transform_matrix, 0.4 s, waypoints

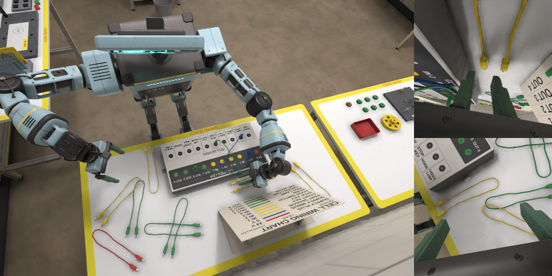R 473 -271 214, 15 45 -88, 95 -31 0, 110. L 638 230 54, -14 -64 -75, 98 -22 0, 26. Base. Camera 855 -84 1056, -42 20 -88, 31 95 7
right matrix: 0.277 0.950 0.146 0.473 0.839 -0.313 0.446 -0.271 0.469 -0.001 -0.883 0.214; gripper: 0.110
left matrix: 0.164 0.976 -0.144 0.638 0.733 -0.219 -0.644 0.230 -0.660 0.000 -0.752 0.054; gripper: 0.026
base: 0.000 0.000 0.000

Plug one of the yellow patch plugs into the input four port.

right matrix: 0.277 0.950 0.146 0.473 0.839 -0.313 0.446 -0.271 0.469 -0.001 -0.883 0.213
left matrix: 0.171 0.974 -0.149 0.633 0.738 -0.227 -0.636 0.209 -0.653 -0.002 -0.757 0.017
